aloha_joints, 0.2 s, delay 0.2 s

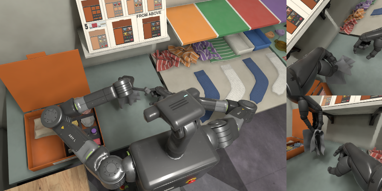R joints 34 62 -55 136 -163 31 -96, 392 -80 900, 16 69 -71, 92 16 37, 28, tips 15 17 125, 15 76 125, 6 43 74, -10 40 66, -21 40 59. L joints 88 32 -70 125 60 -90 62, 417 32 1000, 2 0 -100, -90 43 -2, 1, tips 15 -41 122, 21 -57 125, 4 -56 125, -13 -53 122, -28 -54 109. Torso joints 250. Base. Camera -114 215 1901, 46 -23 -86, -34 -94 7
[1.541, 0.561, -1.217, 2.185, 1.055, -1.575, 1.081, 0.01, 0.015, -0.041, 0.122, 0.021, -0.057, 0.125, 0.004, -0.056, 0.125, -0.013, -0.053, 0.122, -0.028, -0.054, 0.109, 0.595, 1.090, -0.964, 2.374, -2.852, 0.537, -1.668, 0.29, 0.015, 0.017, 0.125, 0.015, 0.076, 0.125, 0.006, 0.043, 0.074, -0.010, 0.040, 0.066, -0.021, 0.040, 0.059, 0.250, 0.000, 0.000, 0.000]

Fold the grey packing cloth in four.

[1.551, 0.547, -1.214, 2.141, 1.060, -1.565, 1.056, 0.00, 0.017, -0.052, 0.118, 0.021, -0.048, 0.122, 0.004, -0.052, 0.123, -0.013, -0.052, 0.121, -0.028, -0.054, 0.109, 0.385, 0.937, -0.768, 2.348, -2.876, 0.613, -1.545, 0.28, 0.015, 0.018, 0.124, 0.015, 0.076, 0.125, 0.006, 0.044, 0.074, -0.010, 0.041, 0.065, -0.021, 0.040, 0.059, 0.250, 0.000, 0.000, 0.000]
